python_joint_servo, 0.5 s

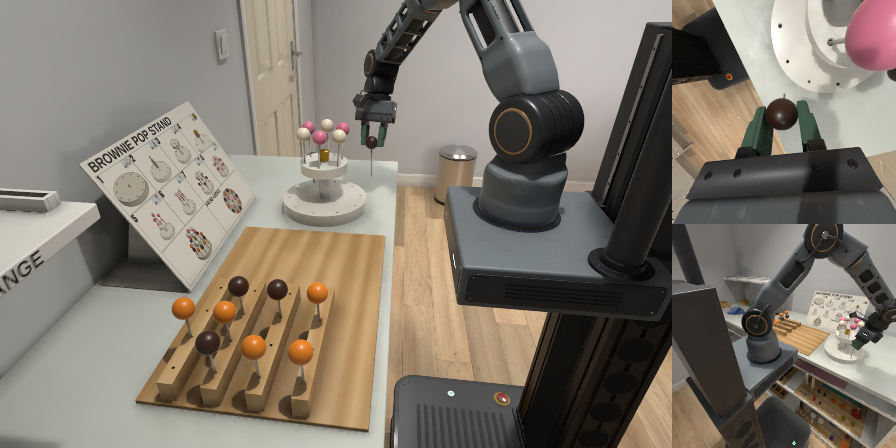R joints 53 34 101 16 58 -141, 355 -318 158, 6 30 -95, 98 -20 0, 32. Torso joints 593. Base. Camera 295 760 539, 13 -85 -50, -99 -14 -1
arm.servo_j([0.923, 0.588, 1.758, 0.275, 1.020, -2.460])
arm.gripper.move(0.032)
torso.move(0.593)
base.move(0.000, 0.000, 0.000)

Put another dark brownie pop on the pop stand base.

arm.servo_j([0.837, 0.726, 1.580, 0.291, 1.034, -2.377])
arm.gripper.move(0.028)
